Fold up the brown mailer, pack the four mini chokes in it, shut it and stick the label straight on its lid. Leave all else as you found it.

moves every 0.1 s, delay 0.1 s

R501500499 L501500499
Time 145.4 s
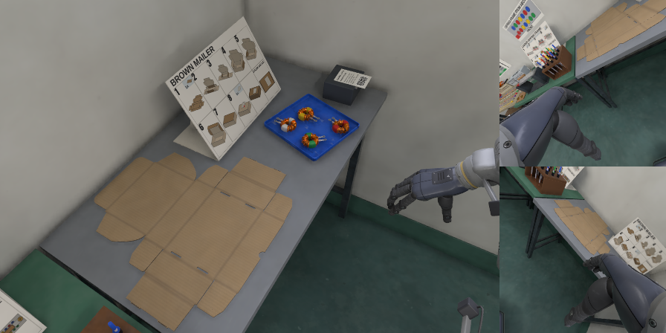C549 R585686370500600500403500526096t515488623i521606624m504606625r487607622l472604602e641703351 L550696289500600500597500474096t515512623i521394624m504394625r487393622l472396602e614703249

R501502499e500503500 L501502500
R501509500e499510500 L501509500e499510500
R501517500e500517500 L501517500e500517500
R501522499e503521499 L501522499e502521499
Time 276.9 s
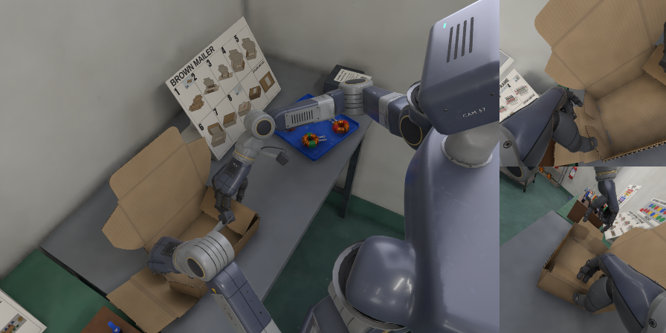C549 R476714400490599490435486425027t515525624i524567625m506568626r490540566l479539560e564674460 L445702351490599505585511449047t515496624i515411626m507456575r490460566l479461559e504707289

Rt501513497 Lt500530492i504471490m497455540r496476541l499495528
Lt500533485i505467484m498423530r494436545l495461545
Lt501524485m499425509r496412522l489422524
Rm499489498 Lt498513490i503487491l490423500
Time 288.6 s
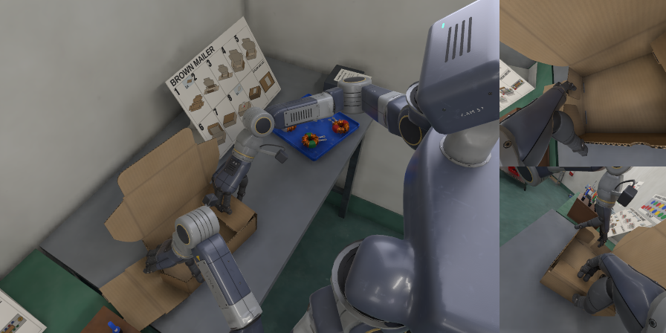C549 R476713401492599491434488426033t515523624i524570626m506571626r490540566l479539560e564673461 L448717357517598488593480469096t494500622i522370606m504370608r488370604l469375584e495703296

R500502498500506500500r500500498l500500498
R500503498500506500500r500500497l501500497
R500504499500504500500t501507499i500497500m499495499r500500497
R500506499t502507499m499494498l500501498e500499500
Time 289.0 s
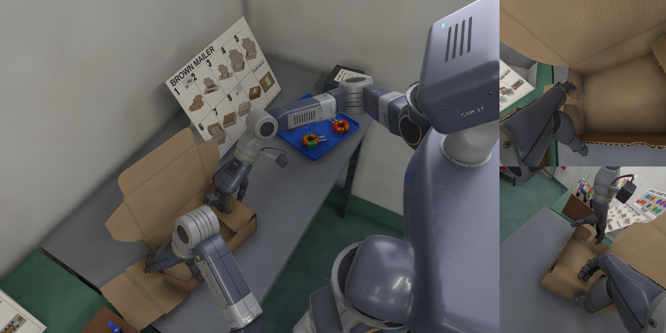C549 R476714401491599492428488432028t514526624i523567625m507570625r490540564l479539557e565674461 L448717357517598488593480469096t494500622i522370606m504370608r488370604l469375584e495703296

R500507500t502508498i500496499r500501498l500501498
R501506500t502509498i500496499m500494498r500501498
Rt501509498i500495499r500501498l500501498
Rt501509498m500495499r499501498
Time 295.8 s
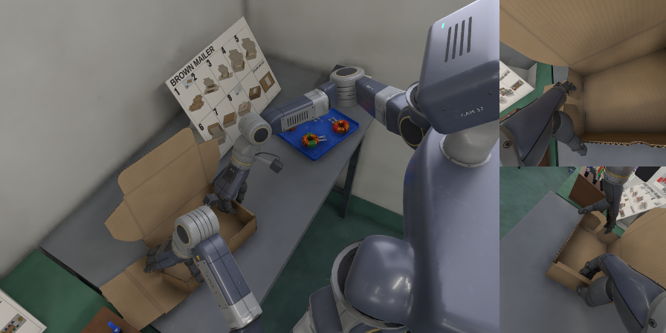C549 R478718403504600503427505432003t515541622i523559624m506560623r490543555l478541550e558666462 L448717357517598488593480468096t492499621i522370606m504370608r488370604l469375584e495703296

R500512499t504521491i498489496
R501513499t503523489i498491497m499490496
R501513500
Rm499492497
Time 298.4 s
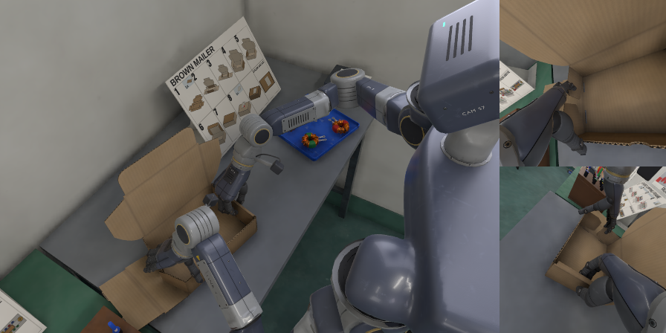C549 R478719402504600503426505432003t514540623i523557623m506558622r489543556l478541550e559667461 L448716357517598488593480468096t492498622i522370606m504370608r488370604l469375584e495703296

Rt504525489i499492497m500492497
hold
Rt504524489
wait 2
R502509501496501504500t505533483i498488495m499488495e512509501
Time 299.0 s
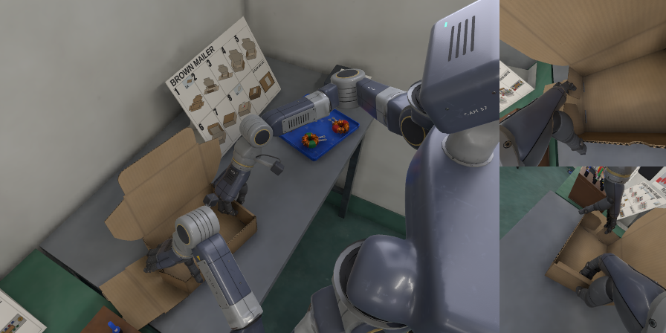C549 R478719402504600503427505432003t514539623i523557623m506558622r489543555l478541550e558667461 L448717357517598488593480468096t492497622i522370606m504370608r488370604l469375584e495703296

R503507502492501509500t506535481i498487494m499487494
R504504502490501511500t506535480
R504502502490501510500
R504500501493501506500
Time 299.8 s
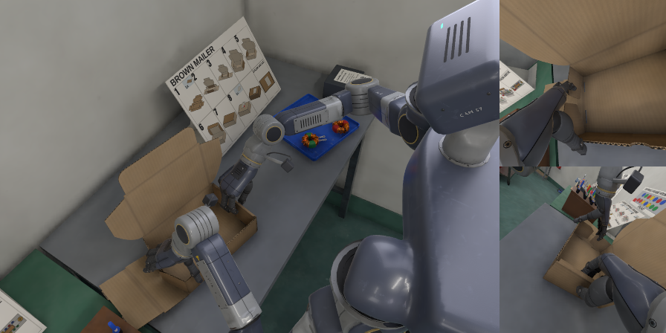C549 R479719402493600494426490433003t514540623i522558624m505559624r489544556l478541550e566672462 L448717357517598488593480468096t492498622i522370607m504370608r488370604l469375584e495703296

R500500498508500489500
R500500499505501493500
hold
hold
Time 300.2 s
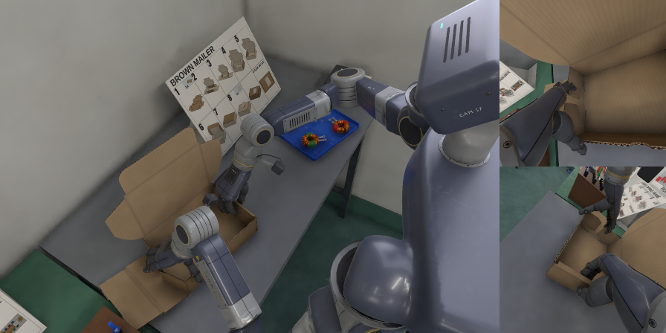C549 R479719402505600503425506434003t514540623i522558624m504559623r489543556l478541550e559667462 L448717357517598488593480468096t492498622i522370607m504370608r488370604l469375584e495703296

R501502500t506531483i499486493m501485492e499498500
R501504500t506529485i499487494m501487493
R500506499t505527487i499488495m500488494
R500508499t504526488i499490496m498489495
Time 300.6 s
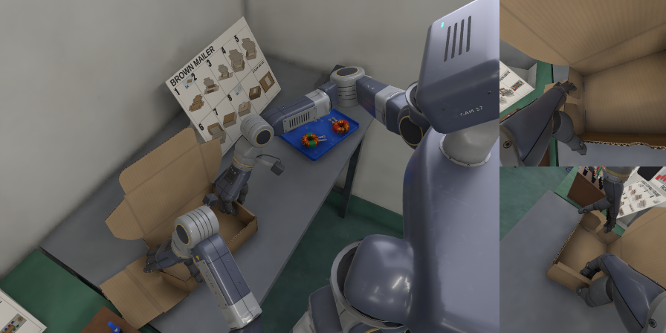C549 R478719402504600503425505434003t514540623i522557623m507558623r490543556l478541550e559666462 L448717357517598488593480468096t492498622i522370607m504370608r488370604l469375584e495703296

R500510499t504525488m499490496
R500512499m500491496
Ri499492497m500492497
R501512499
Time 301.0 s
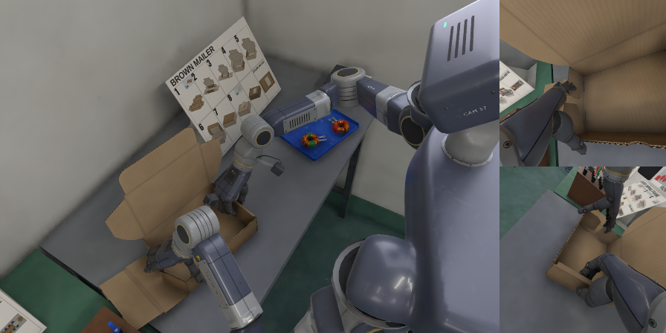C549 R478719402504600503425505434003t514539623i523557623m506558622r489543555l478541550e559666461 L448716357517598488593480468096t492497622i522370607m504370608r488370604l469375584e495703296

Rt504525489i499493498
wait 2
R502509500496500503500t506533482i498488495m499488495
R503507500491500509500t506535480i498487494m499487494
R504504501490500511500
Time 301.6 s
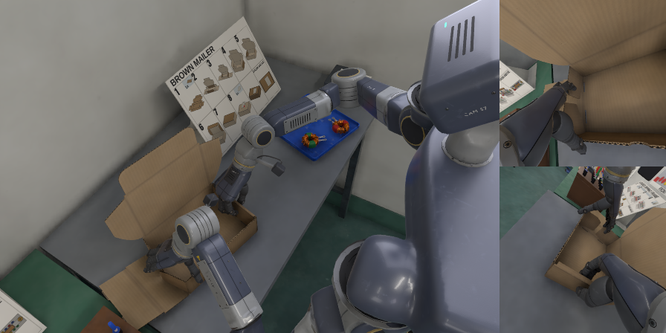C549 R478719402500600499425499434003t514539623i522556623m506557622r489544556l478541550e564670462 L448717357517598488593480468096t492497622i522370607m504370608r488370604l469375584e495703296

R504501501490501511500
R503500500493501507500
R502499500497501502500
R501499499502501496500i498486494m500486492e491490503
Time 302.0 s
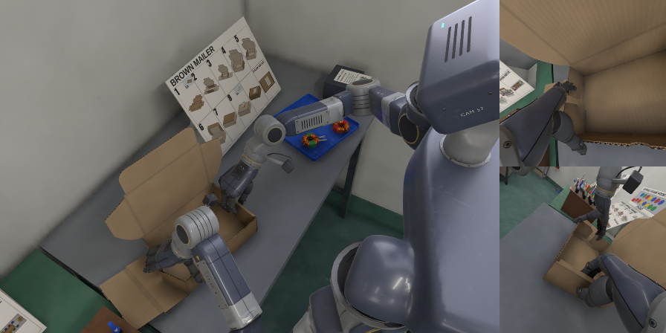C549 R479719402488599490427484434003t514539623i522557623m505558624r489544557l478541550e571676461 L448717357517598488593480468096t492498622i522370607m504370608r488370604l469375584e495703296

R500499498506501491500
R499500498508501488500
R499500498508501489500
R500499499505501493500
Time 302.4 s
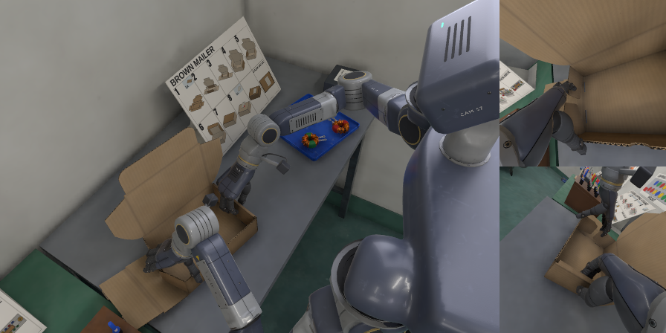C549 R479719402502600501425502434003t514540622i521558624m505559623r489543555l478541550e560667462 L448717357517598488593480468096t492498622i522370607m504370608r488370604l469375584e495703296

hold
hold
Rt506533482i499485493m500485492
hold
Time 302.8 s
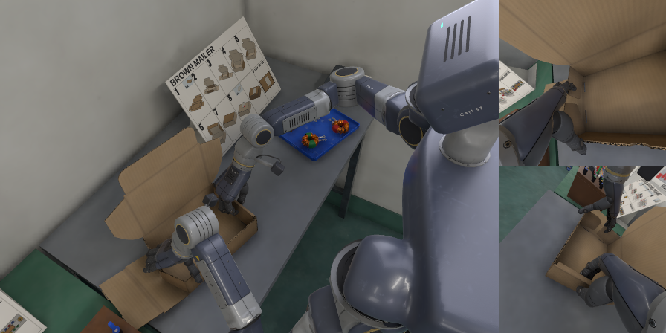C549 R479719402505600503425506434003t514540623i521558624m506559623r489543556l478541550e559666462 L448717357517598488593480468096t492498622i522370607m504370608r488370604l469375584e495703296

hold
R501502500t505530484i499487494m498486493
R501505499t505528486i500488495m497488494
R501506499t504526487i500489496m497489495
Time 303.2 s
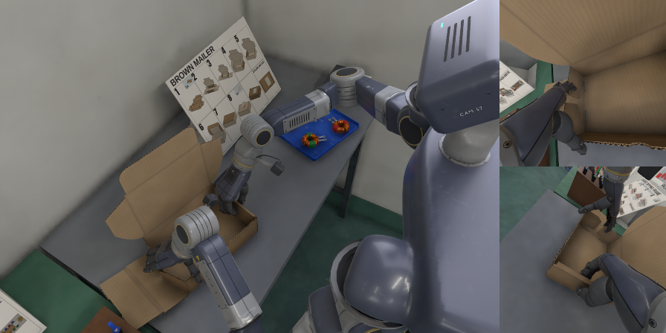C549 R479719402505600503425506434003t514540623i522557623m507558622r489543556l478541550e559666462 L448717357517598488593480468096t492498622i522370607m504370608r488370604l469375584e495703296

R501508499t504525488i499490497
R500510499i498491497m500490496
R500512499t504524489m500491496
Rt504525488i499492497m500492497
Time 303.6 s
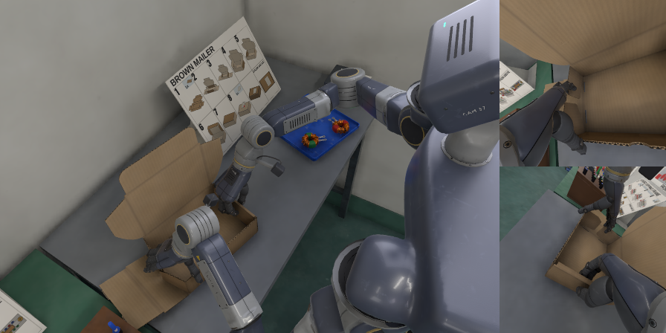C549 R479719402504600503425505434003t514539623i522557623m506558622r489543555l478541550e559667461 L448717357517598488593480468096t492497622i522370607m504370608r488370604l469375584e495703296

Ri499493497
hold
Rt504525489
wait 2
R501508500t503520492i500496499m500495499
R501505500t503516494i500497500m500497500e501499501
R501502500t503514496i500498500m500498500
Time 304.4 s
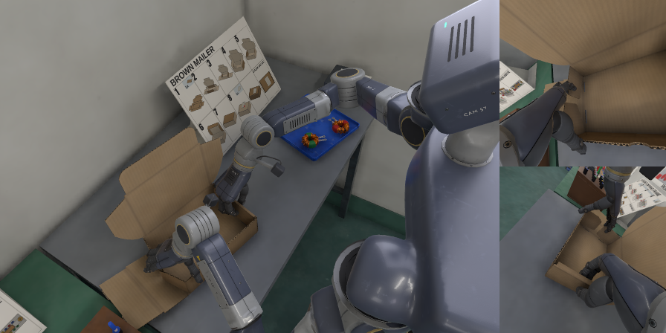C549 R479719402505600504425506434004t514539623i523557624m506558623r489543555l478541550e558666462 L448717357517598488593480468096t492497622i522370607m504370608r488370604l469375584e495703296

R501500500t502511497i500498500
R500500499t502510497i500498499m500498499
Rt502508497i500498499
R501503499t502507497m500497499
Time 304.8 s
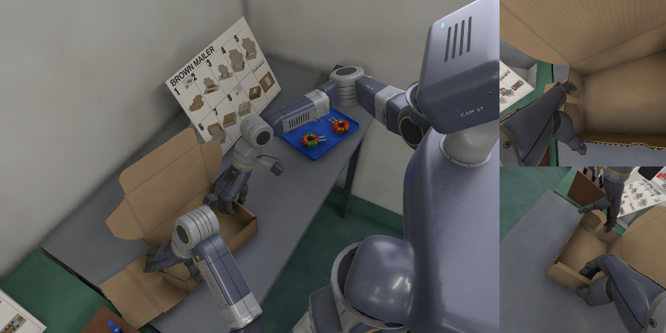C549 R479719402506600504425507434005t514539623i523559624m506560623r490543556l478541550e558666462 L448717357517598488593480468096t492497622i522371607m504370608r488370604l469375584e495703296

R501505499
R501508499t501507498i500499500m500498500
R502510499t501507498
R502512500
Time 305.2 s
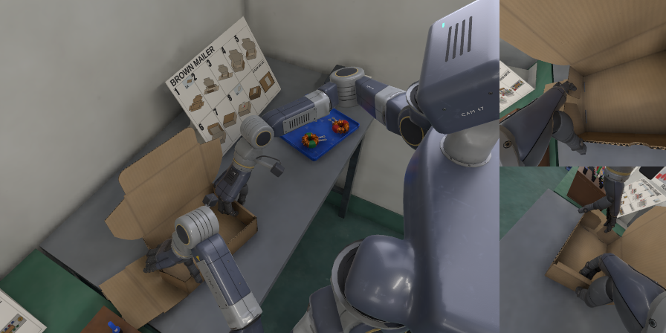C549 R478719402504600504425506434006t514538623i523559624m506559624r489543555l478541550e558666462 L448717357517598488593480468096t492497622i522370607m504370608r488370604l469375584e495703296

R502514500m500499500
hold
R503513500
R503513500
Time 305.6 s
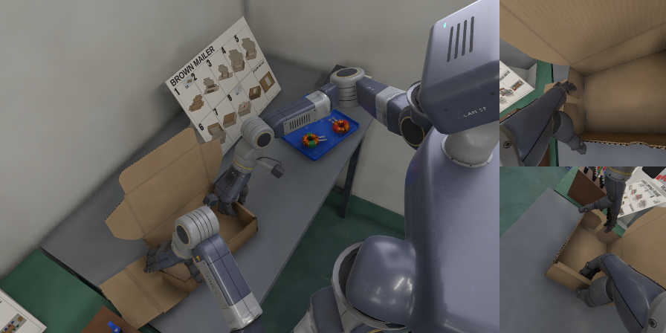C549 R478720402503600505425506434007t515537624i523558624m506559624r490543554l478541550e558666461 L448717357517598488593480468096t492497622i522370607m504370608r488370604l469375584e495703296

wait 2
Rt502515495i499497499m500497499r500500503l500500501
Rt503523490i499493497m500493496
Rr500500502
R503512501t503524490i499493498m500493497
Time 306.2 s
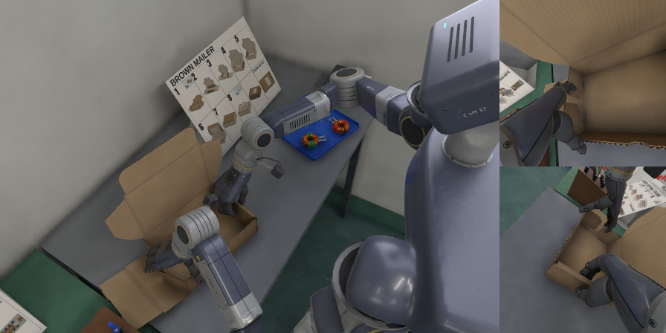C549 R478720402503600505425506434005t515538623i523557624m506558623r490543554l477541551e558666461 L448717357517598488593480468096t492497622i522370607m504370608r488370604l469375584e495703296

hold
Rm499493497
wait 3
R503513501t503523490i499494497
R503514500499501497500t503522491m500494497
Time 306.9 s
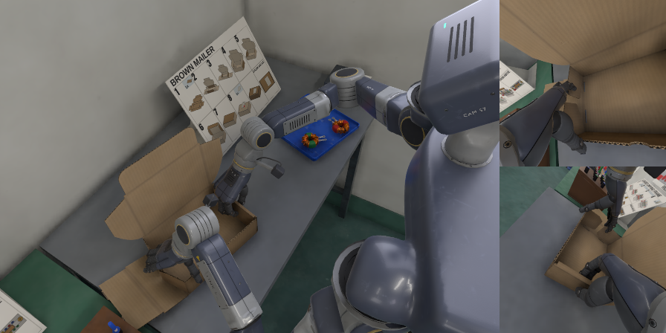C549 R478720402503600505425506434004t515538624i523556624m506558623r490543554l477541551e558666461 L448717357517598488593480468096t492497622i522370607m504370608r488370604l469375584e495703296

R503515500500501496500
R503516501500501496500t503521492i499495498
R503517501499500496500
R502518501499500496500m499495498
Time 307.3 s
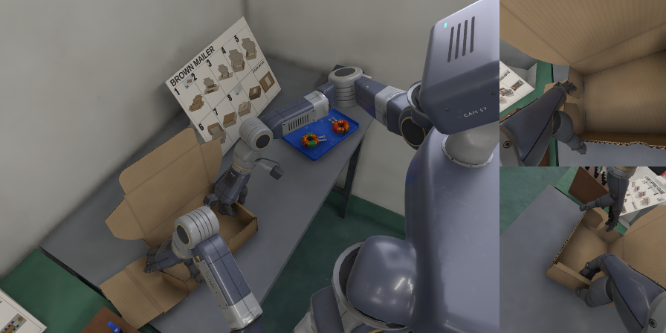C549 R478720402506600507425509434005t515537624i523556623m506557623r490543553l477541551e556665461 L448717357517598488593480468096t492496622i522370607m504370608r488370604l469375584e495703296

hold
R503517501499501497500t503521492i500496499
hold
hold
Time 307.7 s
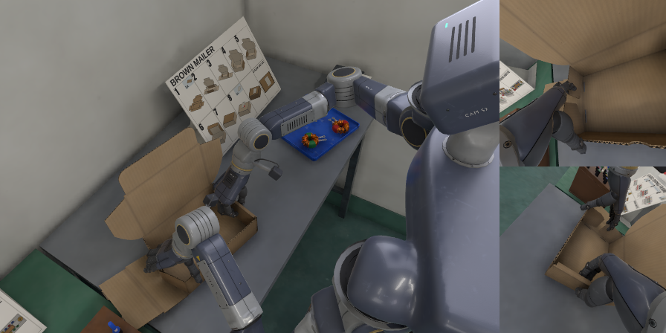C549 R478720402507599508425510435005t515537624i523556624m505557623r490543553l477541551e556665461 L448716357517598488593480468096t492496622i522370607m504370608r488370604l469375584e495703296

Rt503525489i499494497m500493497 L497499497498504499500
Rt505536481i498488495m500488494 L496497495496508497500t500495501
Rt506538479i498487494m500487493 L495496494495510496500t498495500
Rt506539478m499487493 L495496494495511497500
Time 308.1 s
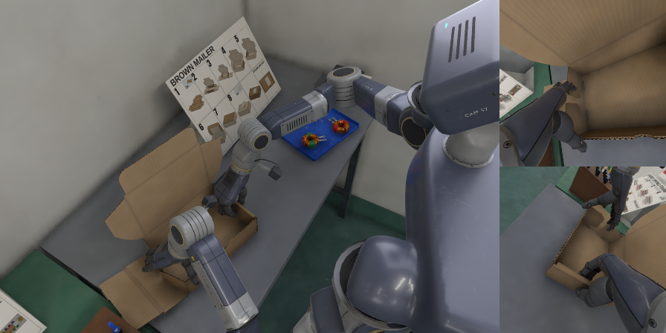C549 R478721402507599508425510434003t515537624i523555623m507556622r490543553l477541551e556665461 L447715355519596482588475459096t492493623i521370606m504370609r488370604l469375584e492700296

L495496494495511497500t499496501m503504502
R503516501 L496493494495510497500
R500500500500500500500 L500501500500500500500m503503501
L501504503i494500499
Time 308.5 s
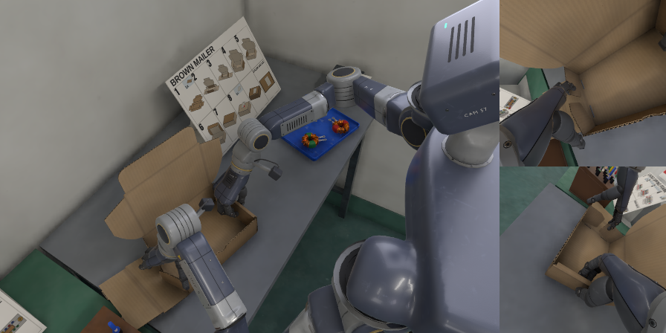C549 R478720402507599509425511434003t515538623i524556623m505557623r490543554l477541551e555665461 L446714353520595475582470451096t491488623i521370606m504372609r488369604l469375584e489698295

Lm504502501
R501501499 Lm504501501
Lm504500500
hold
R502503499498501500500 L500489497500501500500
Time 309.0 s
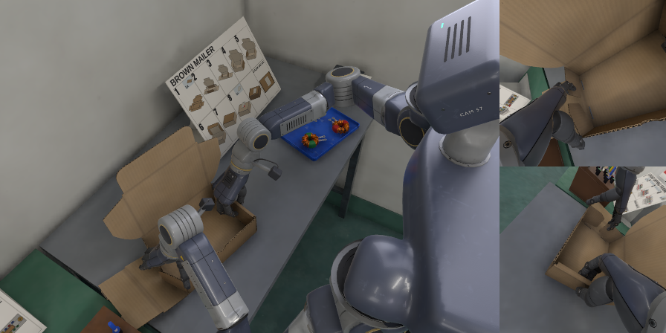C549 R478720402506599509425511434003t514538623i524556623m505557623r490543555l477541551e556665461 L446715353520595476583471452096t491489623i521370606m504371609r488369604l469375584e489699295

R503505499496501500500 L499474494499503500500i494500500
R503503500495501501500 L501465496499504501500
R503498500496500502500 L504463500502504501500
R500500499502500499500 L499512500500498500500
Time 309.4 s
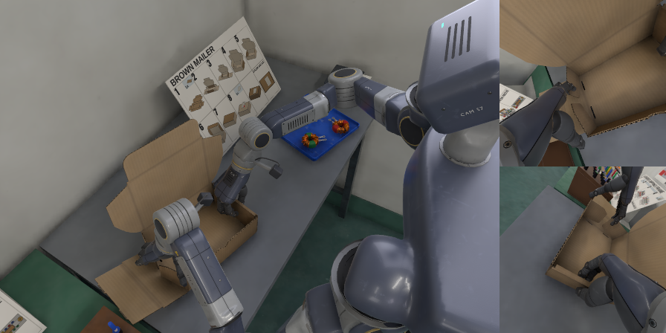C549 R478720402505600504425506435004t514538624i524556623m505558623r490543556l477541551e559667461 L446703352518595475580471448096t491489623i520371607m504371609r488369604l469375584e483693296

hold
Li496499498m504502501
R501500500500500500500 L501500499
hold
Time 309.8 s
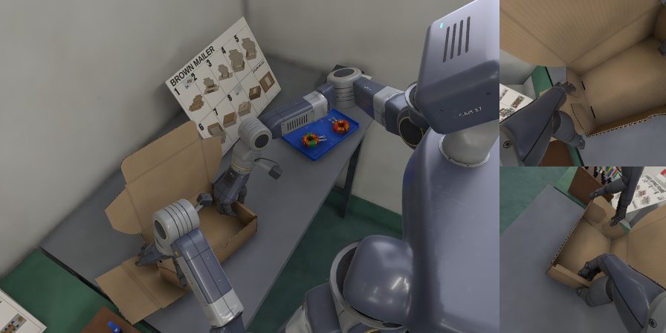C549 R478720402506600507425509435004t514538623i524556623m505558623r490543556l477541551e557666461 L445708352520595475581470450096t491489623i520371607m504371609r488369604l469375584e486696296

R504499504499499501500t507537479i496486494m501484492 L506490503503504501500
R509496513497498502500 L514468509507512503500
R513495519497497502500 L520460513510516505500e491492501
R513497521499496501500 L522472513511516505500
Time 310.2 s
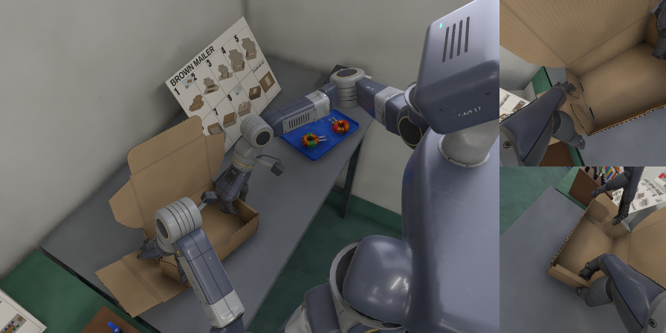C549 R480719406504600503426505433004t515538624i522556623m510558623r490543556l477541551e564668463 L449700355514597479576476439096t491489623i519371607m504372609r488369604l469375584e484694296

R512500520500496499500 L520486512511515504500
R510501519501496499500e510497503 L518491512510514504500i497498499m501503502
R510500519501496499500e510497503 L517492512510513504500
R511500520500496499500e512499503 L518492512510514504500m501503501
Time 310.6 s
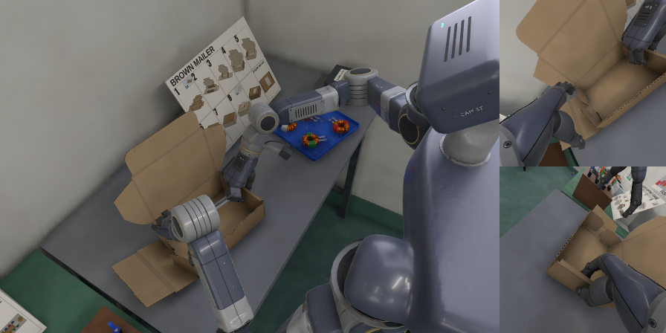C549 R484719415503600504431505428003t515539623i522557624m510557623r490544556l477541551e570668465 L457693361503600493561493421096t491489623i517370606m505373610r488369604l469375584e488697295

R512501520499496500500t507537479m495484491e512501502 L518492512510514504500i498499499
R512501520500496500500 L518492512510514503500
R512501520500496500500 L515494510508511503500
R511500520499496499500
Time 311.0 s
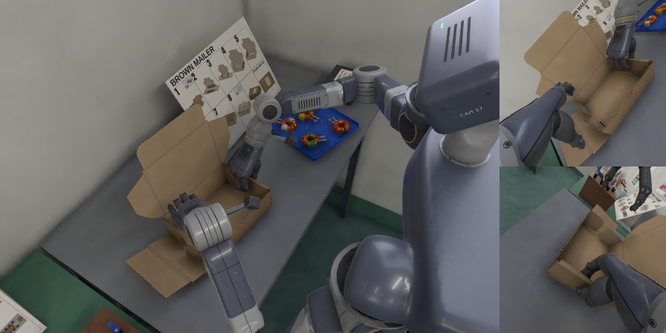C549 R489719424503600504435505424003t514539623i522557624m509557623r490544555l477541551e576668466 L464690368496600507543508410096t491489623i517369606m505374610r488369604l469375584e492701295

R511500519499496499500 L502500500501501500500
R511501519500496500500
R509502515500497500500
R505505507t508537479i499485493m496483490
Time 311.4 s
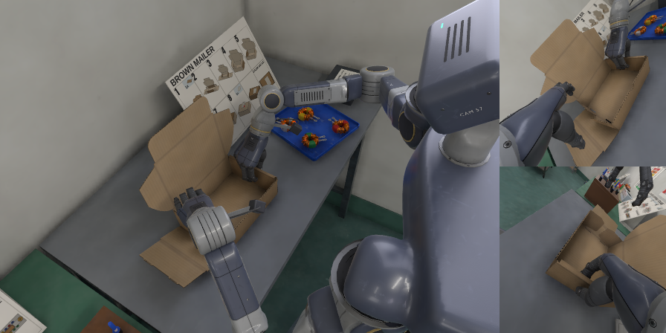C549 R493719433502600504440505420003t514539623i521557624m509557623r490544555l477541551e580669466 L464689369495599509540510409096t491489623i517369606m505374610r488369604l469375584e493701295

R501506501e498500500
R500505500
Rm501487493
R501504500m503488494
